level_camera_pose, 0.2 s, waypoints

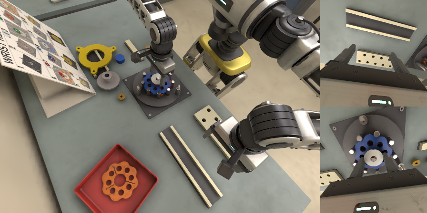R 33 494 380, 0 100 0, -56 0 83, 53. L 206 434 87, 0 100 0, -55 0 83, 99. Base. Camera 566, 7 89 45, 100 -8 0
R508624345500600500444500583053 L552609272500600500445500583099 B500500500

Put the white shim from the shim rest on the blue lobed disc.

R508626345500600500444500583043 L552609272500600501444499583099
